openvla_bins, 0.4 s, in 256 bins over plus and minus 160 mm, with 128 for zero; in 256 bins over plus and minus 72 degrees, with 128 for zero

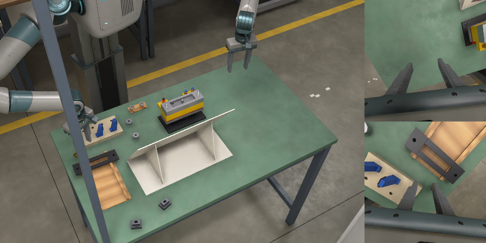R -412 90 1781, -2 64 77, -55 63 -54, 40. L 253 -246 1931, -3 64 77, -96 21 -21, 68. Base. Camera 1506, 2 -64 -77

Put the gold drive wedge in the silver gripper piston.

111 142 131 128 131 132 80 128 128 128 128 128 128 135 128 128 128
